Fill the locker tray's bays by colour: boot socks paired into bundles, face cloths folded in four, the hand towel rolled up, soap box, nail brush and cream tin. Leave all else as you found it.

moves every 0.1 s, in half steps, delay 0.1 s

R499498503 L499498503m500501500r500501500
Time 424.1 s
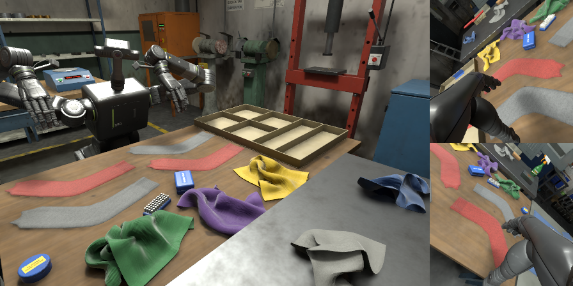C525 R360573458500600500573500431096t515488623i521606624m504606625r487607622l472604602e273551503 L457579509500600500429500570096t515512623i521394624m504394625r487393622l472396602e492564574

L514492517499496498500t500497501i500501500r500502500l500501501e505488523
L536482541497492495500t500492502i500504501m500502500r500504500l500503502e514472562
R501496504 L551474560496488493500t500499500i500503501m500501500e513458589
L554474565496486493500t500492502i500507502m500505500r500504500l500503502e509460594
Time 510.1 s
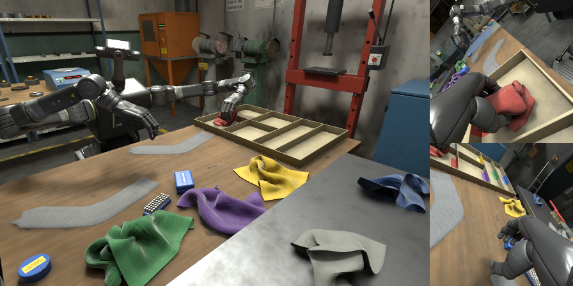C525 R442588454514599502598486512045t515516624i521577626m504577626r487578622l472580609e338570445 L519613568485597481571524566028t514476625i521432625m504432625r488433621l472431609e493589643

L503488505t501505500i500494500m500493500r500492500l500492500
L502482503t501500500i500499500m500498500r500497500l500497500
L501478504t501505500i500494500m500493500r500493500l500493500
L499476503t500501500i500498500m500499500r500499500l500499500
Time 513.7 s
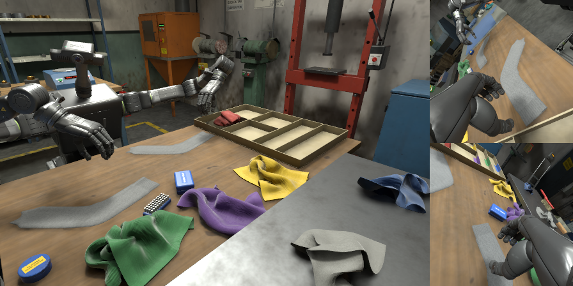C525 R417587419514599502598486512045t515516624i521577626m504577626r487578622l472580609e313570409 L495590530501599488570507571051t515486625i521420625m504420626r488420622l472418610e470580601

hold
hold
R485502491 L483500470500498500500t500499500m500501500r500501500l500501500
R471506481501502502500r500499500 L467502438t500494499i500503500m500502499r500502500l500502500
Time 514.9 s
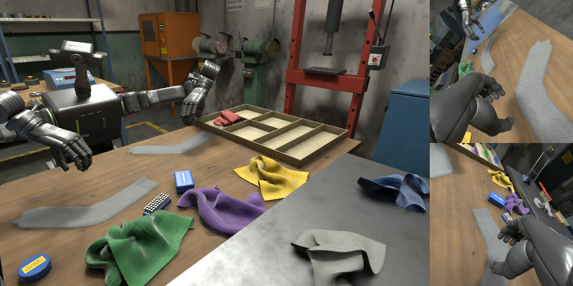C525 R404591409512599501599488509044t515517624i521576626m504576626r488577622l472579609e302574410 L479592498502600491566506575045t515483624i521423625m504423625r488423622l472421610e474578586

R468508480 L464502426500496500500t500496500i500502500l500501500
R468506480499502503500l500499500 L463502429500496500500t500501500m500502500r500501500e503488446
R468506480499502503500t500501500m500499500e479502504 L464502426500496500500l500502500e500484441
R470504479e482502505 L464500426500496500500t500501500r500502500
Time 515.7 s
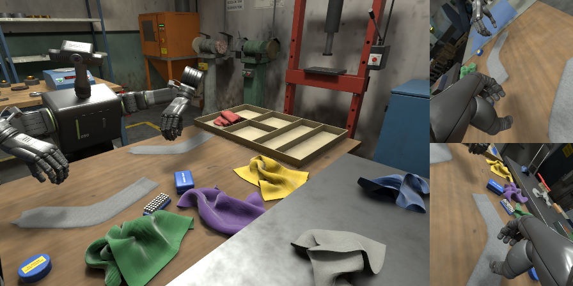C525 R391595400509600501599491505042t515518624i521575626m504575625r488576622l472578609e293577412 L464594466502600492561505579039t515480624i521426625m504426625r488426622l472424609e474574561

R471506481499502503500t500501500 L464506430500496500500t500496500i500502500m500501500
R472508482499502503500 L465508432500496500500t500501500i500501500e482492440
R477510486499502503500 L466512434500496500500
R481512489 L470516439501496502500
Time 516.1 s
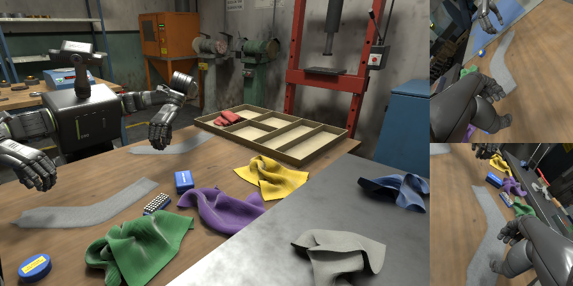C525 R385597395507600501600493503041t515519624i521575626m504575625r488575622l472577609e289579413 L457596451501600493559504581035t515478624i521428625m504427625r488427622l472425609e472573547

R485514491499502503500 L471522440
R487516494 L473524444501496502500
R488518496 L474522445502496503500
R490518495499500503500 L475520447502496503500e471502445
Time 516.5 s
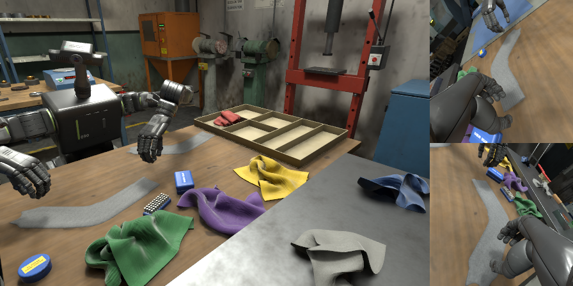C525 R382600393506600501600494502040t515519624i521575626m504575625r488575622l472577609e286580414 L451601439500600495557504582036t515479624i521428625m504427625r488427622l472425609e467573535

R491522497499502503500 L476524451
R491528497499502503500 L480532458501498502500
R493540500 L486544471
R496546501 L491550482500498500500
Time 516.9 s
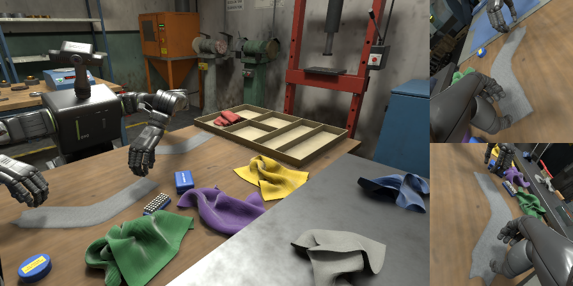C525 R380607392504600500600496501040t515519624i521575626m504575625r488575622l472577609e284582414 L446608428498600497555503583036t515479624i521428625m504427625r488427622l472425609e462575525

R498532501e492502503 L496534493
hold
hold
R499496506
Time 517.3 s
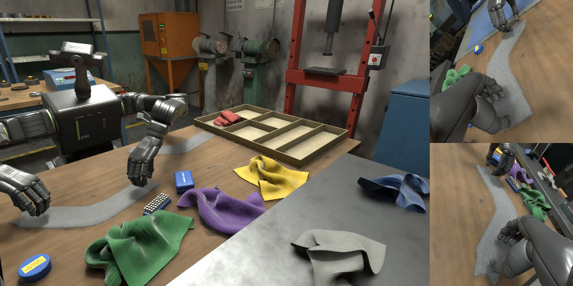C525 R379613391504600500600496501040t515519624i521575626m504575625r488575622l472577609e282583415 L445614426498600497555503583036t515479624i521428625m504427625r488427622l472425609e461579522

hold
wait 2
L501498504
hold
hold
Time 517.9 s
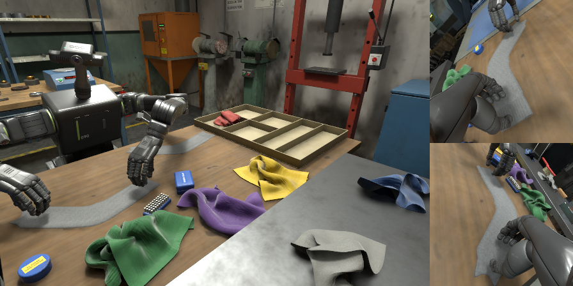C525 R379613392504600500600496501040t515519624i521575626m504575625r488575622l472577609e282583415 L445614426498600497555503583036t515479624i521428625m504427625r488427622l472425609e461579523

hold
R496514501 L497514502
R493526500 L494528499
R494524502 L496526498
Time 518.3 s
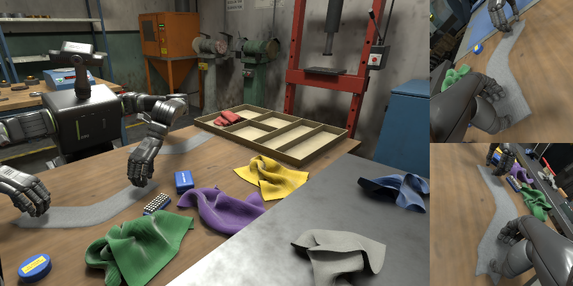C525 R379615392504600500600496501040t515519624i521575626m504575625r488575622l472577609e282584415 L445616426498600497555503583036t515479624i521428625m504427625r488427622l472425609e461579523

R499512503 L497512499
R501506504 L499506503e497498499
R501508502t500503500i500497500m500497500r500497500l500498500 L501508504t500497500i500502500m500503500r500503500l500502500e497500499
R503508501t501505500m500498500r500494500l500494500 L499508503t501493499i500503500m500502500r500506500l500506500
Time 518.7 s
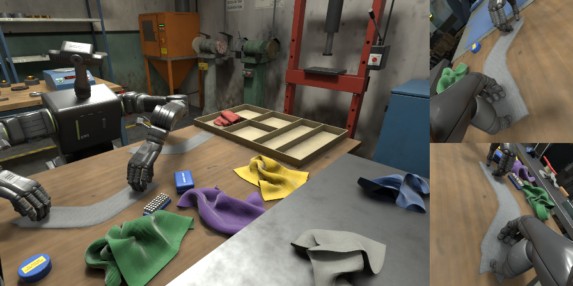C525 R378617392504600500600496501040t514519624i521574626m504575625r488575622l472577609e281584416 L445618426499600497555503584036t514479624i521428625m504427625r488427622l472425609e461581523

R504506502t501515498i500492499m500496499r500494500 L498508501498500501500t502486497i500507499m500504499r500506500
R506506501t502526494i500487497m500493498r500495500l500495500 L499508498t503475493i500512497m500506498r500505500l501505500
R506506501501500497500t503531490i499484495m500491497r500496500l500496500 L499506498t503473491i500515496m500508498r500503500
R506504501t503523491i499486496m500491498r500495500l500495500 L499502498498500501500t502480492i499513496m500507498r500503500l500503500
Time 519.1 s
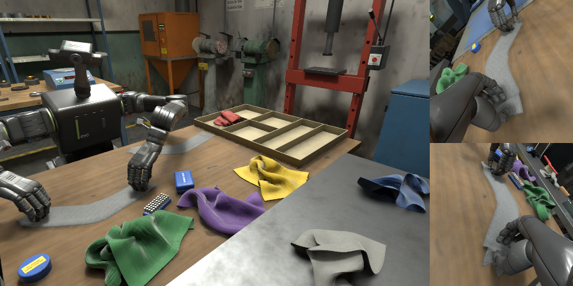C525 R379618391504600501600496501014t516537621i521564624m504569624r488568622l472571609e281584415 L444619425498600496555504583011t516461620i521437624m504433624r488434622l472432609e461581523

R502500503t501512495i500490498m500493499r500495500l501494500 L499500503498500501500t501488496i499510498m500506499r500504500l500504500
R503500505t501509497i500491498m500495500r500495500 L499500503i499510497m500505499r500504500l500504500
R505500504t501511496i500490497m501495499r500496500l500496500 L500500500498500501500t502489496i500511497m500505500r500504500l500504500
R504502502500500500500t501512495i499489497m501495499r500496500l500496500 L499502498t502487494i500513496m500505499r500504500l500504500
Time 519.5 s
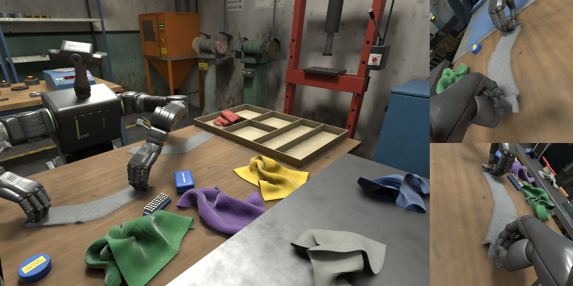C525 R380618392505600501600495501000t517545619i521559623m504561623r488562622l473564609e281584415 L444619425497600495555505583000t516454619i520440624m504440623r488438622l473436609e461581523

R504502502499500498500t501513494i500488496m500494499r500496500l500496500 L499502498m500505499r500504500l500504500
L497502499498500501500t502486494i499514496l500503500
R504502502t502514494i500487496m500495499r500497500l500498500 L497502499t502485493i499514495m500504499r500503500l500502500
R504502502502500499500t501515494m500495499l500498500 L497502499t502484493i499515495m500505499l500502500
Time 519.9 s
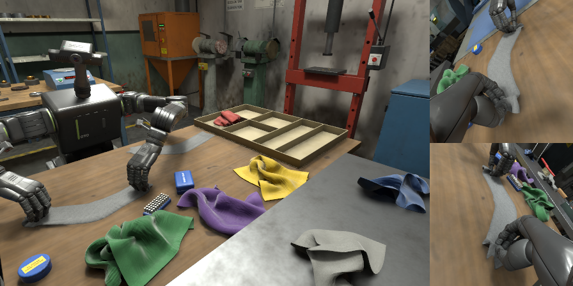C525 R381618392506600500600494501000t517545619i521559624m504559623r488558622l473560609e281584415 L444619424497600494555507583000t516454620i521441625m504442623r488442622l472440609e461582522

R504504502i499486495m501494498r500498500l500498500 Lr500502500l500502500
Rt501516493i499485495r500498500l500498500 L500504500t502483492l500502500
R501504502t501517492m500493498r500498500l500498500 Lt502482492i500516494m500505498r500502500l500502500
Rm500493498l500498500 L501504502500500500500i500517494
Rt501518492i498484494r500498500l500498500 Lm501506498
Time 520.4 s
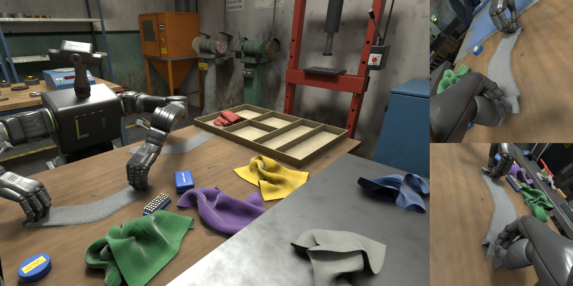C525 R381618392508600501600492501000t517545620i522558625m504558624r488555622l472557609e282584415 L444619423496600494555507583000t516454620i520441625m504443624r488445622l472443609e461582522

Rt501519491m501493497l500498500 Lt502482491r500502500l500501500
Rr500498500 Lt502481491i499518493l500502500
Ri499483493m500492497 Lm500506498
hold
Rt502520490l500499500 Lm500507497r500501500
Lt502480490i497519493l500501500
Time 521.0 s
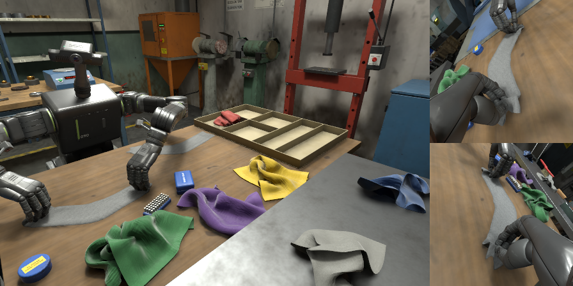C525 R381618392508600501600492501000t517545621i521558625m504557624r488553622l472554609e282584415 L444619423496600494555508583000t517454621i522441626m504445624r488447622l472446609e461582522

Lr500501500
R501490504497500502500i499482493r500499500 L501490504501500497500t502480490
R503472508495500503500 L503468508498500494500r500501500
R505452511492500503500 L503450512497500492500i500520492
R504442514492500503500m501493497l500499500 L504442517497500492500
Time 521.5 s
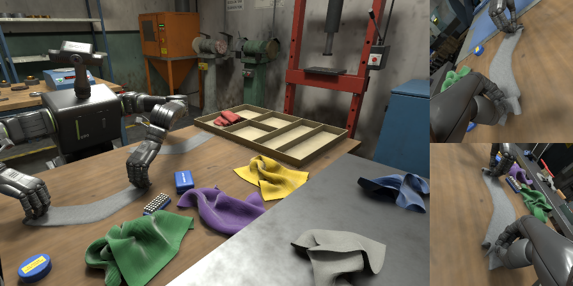C525 R382615392506600499600494501000t517545621i520558626m504555624r488552622l472554609e282584415 L444615424499600493555507583000t515454621i519441626m504445624r488448622l472447609e461581522

R508442519492500503500t502520490r500499500 L505446518498500494500
R510450522493500504500 L508452519498500494500e500470512
R515456531494500502500i500481492 L513458527498500494500
R519460540494502499500 L521462539497500495500t503479489
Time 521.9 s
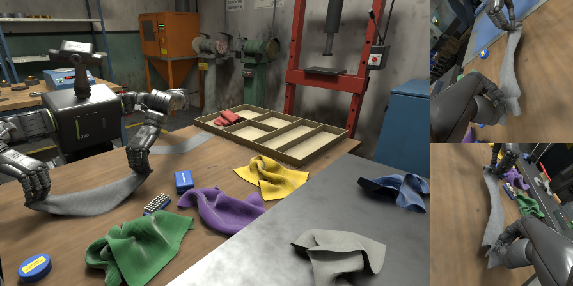C525 R383604395504600494600496501000t517546621i520559626m504554624r488551622l472553609e285581414 L446604427504600492555505583000t515454621i519441626m504445624r488448622l472447609e462574525

R523466550494502499500 L527470549496500498500
R527470556494500499500 L532472556494502499500
R530472557493500497500 L532474560493502497500
R529474555495502496500t501520490 L532474560495502496500e523494557
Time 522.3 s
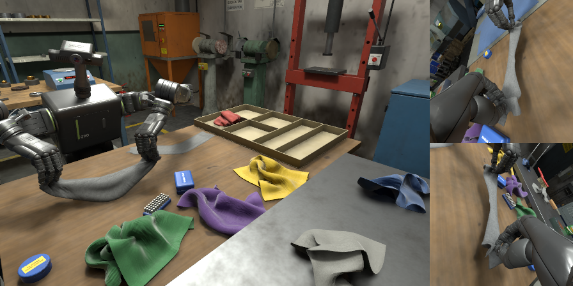C525 R389597405505599489600495501000t517546621i520559626m504554624r488551622l472553609e288578413 L451598437506599488556507583000t515454621i519441626m504445624r488449622l472447609e466572534

R527474556495502496500 L534474559496502498500e519494555
R527476559495502496500 L534476559496500498500e518500553
R527482559496500498500 L533484557494500499500e518508553
R527490556496500498500 L532490556494500499500e516508550
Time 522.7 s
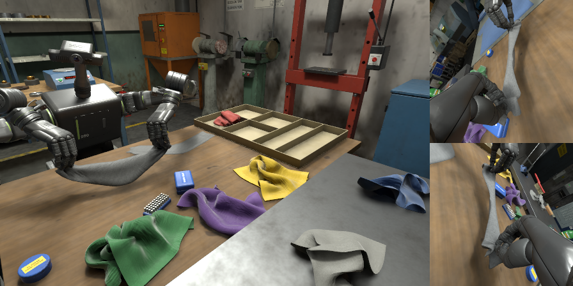C525 R394593415508599486600492500000t517546621i520559626m504554624r488551622l472553609e293574412 L458594447508599485557508582000t515454621i519441626m504445624r488449622l472447609e471571547

R528494554496500498500i500480492m500494498 L530496554496500498500e513510549
R527498552494500499500 L528498554496500498500e511512550
R524500551496500498500 L529500552496500498500e510514548
R524502551496500498500r500499500l500499500e532480498 L530502550496500498500e508514545
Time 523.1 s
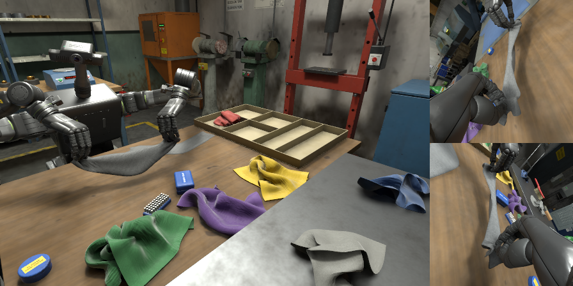C525 R400592428509598482600491500000t517546621i520559626m504553624r488551622l472553609e300570411 L465593460510598481557510582000t515454621i519441626m504445624r488449622l472447609e474573559

R524500551496500498500t502521489 L527502549e505512544
R526500555496500498500 L526500550496500498500e503512546
R527500552496500498500 L527500552496500498500e502512547
R527500549496500498500i500479492 L528498554496500498500
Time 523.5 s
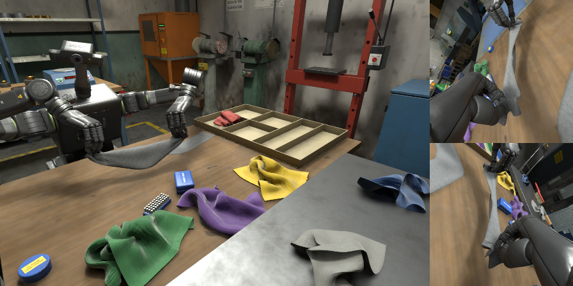C525 R406592438511597480599489500000t517546621i520559626m504552624r488550622l472552609e307566411 L471593470511597478557512581000t515454621i519441626m504445624r488449622l472447609e475576569

R517500534496498498500 L520498537
R505500516 L508500516
Rm501494497r500499500l501499500 L498498501
Rt501516491
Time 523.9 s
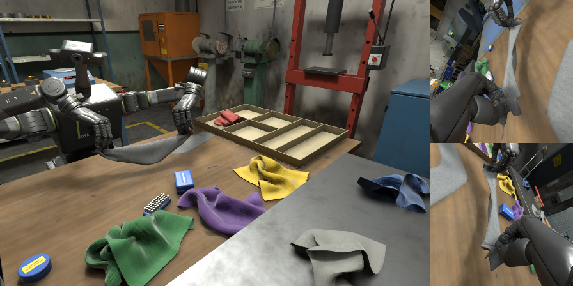C525 R409592444512597478599488501000t517551619i520556626m504552624r488550622l472552609e314563411 L475593476512597477557513581000t515454621i519441626m504445624r488449622l472447609e475577576

hold
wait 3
R497500499 L497498499
hold
hold
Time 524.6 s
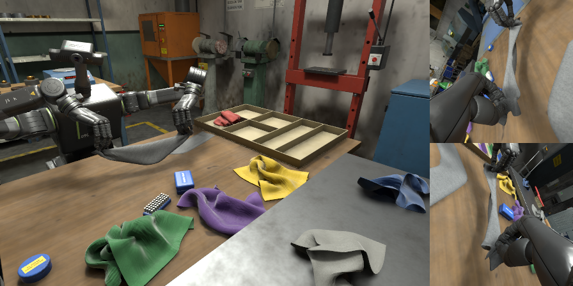C525 R409592444512597478599488501000t517551619i520557626m504552624r488549622l473551609e314563411 L474593476512597477557512581000t515454621i519441626m504445624r488449622l472447609e475577576

hold
B499502500
B497510500
B493523500
B489537500
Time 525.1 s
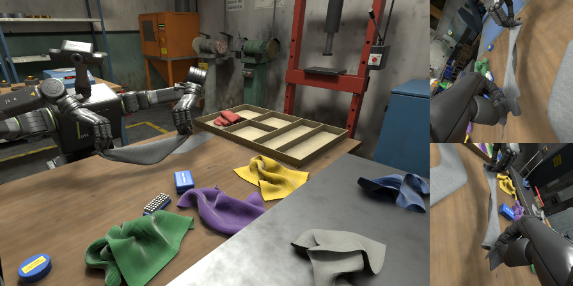C525 R409593444512597478599488501000t517551619i520557626m504552624r488549622l473551609e314563413 L475593476512597477557512581000t515454621i519441626m504445624r488449622l472447609e476577578

B486548500
R503496508498502501500 B484555500
B483557500
B483554500
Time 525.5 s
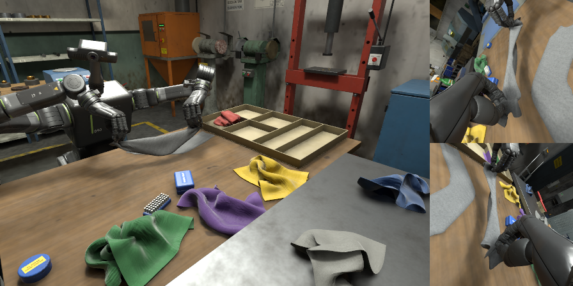C525 R417592460512597478599488501000t517551619i520557626m504552624r488549622l473551609e324562430 L483593492512597477557512581000t515454621i519441626m504445624r488449622l472447609e485577596

B485549500
B488539499
B492525500
B497510500
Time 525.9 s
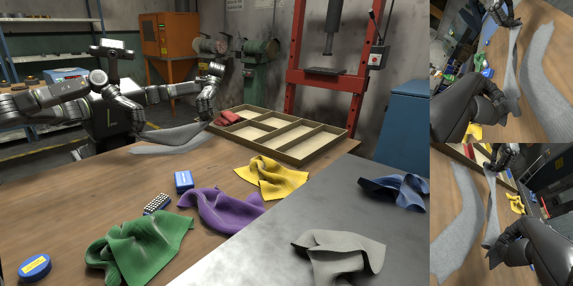C525 R429592483511597477599489500000t517551619i520557626m504552624r488549622l473551609e333563450 L494593515512597477557513581000t515454621i519441626m504445624r488449622l472447609e495577614

hold
hold
hold
hold
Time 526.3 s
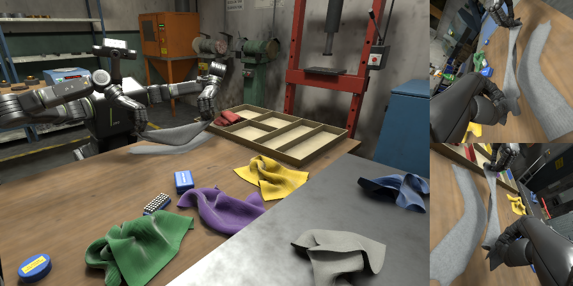C525 R429593484511597478599488500000t517551619i520557626m504552624r488549622l473551609e334563452 L495593516512597477557512581000t515454621i519441626m504445624r488449622l472447609e496577616

hold
hold
hold
hold
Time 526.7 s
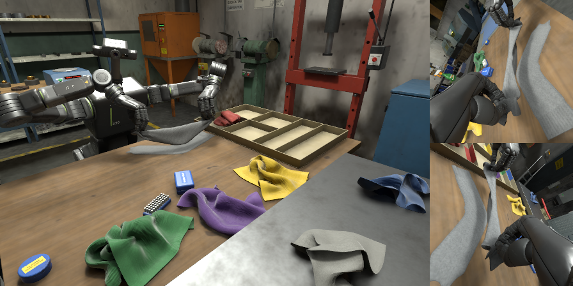C525 R430592484511597477599488500000t517551619i520557626m504552624r488549622l473551609e335563452 L495593516512597477557513581000t515454621i519441626m504445624r488449622l472447609e496577617

R498500501 L498500501
R499512496 L499512496
R502526489 L501526490
R505536482 L502534484503500501500
